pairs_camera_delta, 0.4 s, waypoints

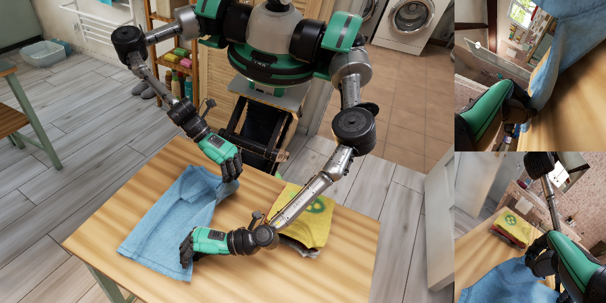R 11 62 804, 18 80 58, 83 19 -52, 0, tips 16 45 121, 20 58 125, 5 55 124, -13 52 122, -28 53 109. L -100 275 731, -56 73 40, 81 58 7, 0, tips 15 -38 125, 21 -52 126, 4 -49 126, -13 -48 122, -28 -49 109. Base. Camera 745, 6 -71 -70

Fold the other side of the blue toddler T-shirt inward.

R: position x=-1 y=+0 z=+1 rotation rx=+0.0 ry=-0.2 rz=-0.2 thumb thumb_x=+1 thumb_y=+15 thumb_z=-7 index index_x=+0 index_y=-14 index_z=-5 middle middle_x=+0 middle_y=-5 middle_z=-2 ring ring_x=+0 ring_y=+0 ring_z=+0 little little_x=+0 little_y=+0 little_z=+0 | L: position x=-1 y=+0 z=-1 rotation rx=-0.8 ry=+0.9 rz=-1.0 thumb thumb_x=+3 thumb_y=-30 thumb_z=-13 index index_x=-2 index_y=+18 index_z=-8 middle middle_x=+1 middle_y=+8 middle_z=-4 ring ring_x=+0 ring_y=+0 ring_z=+0 little little_x=+0 little_y=+0 little_z=+0 | base forward=+0 left=+0 turn_left=+0.0
